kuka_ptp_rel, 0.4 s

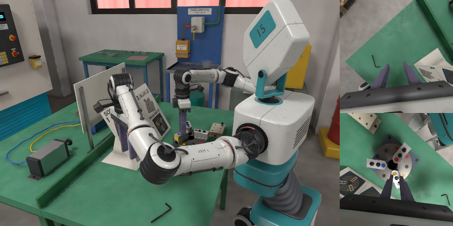R joints 105 -8 -81 72 102 -101 -148, 402 107 137, 0 0 -100, -77 64 0, 22. L joints 136 74 -107 97 106 -115 -75, 380 440 198, 0 0 -100, 99 -16 0, 50. Torso joints 278. Base. Camera -234 885 697, 61 -67 -42, -74 -67 -2

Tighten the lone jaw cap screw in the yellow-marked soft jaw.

R: PTP_REL {A1 -0.01, A2 -0.04, A3 0.00, A4 -0.07, A5 -0.01, A6 -0.04, A7 -0.34}
R: GRIP(0.5)
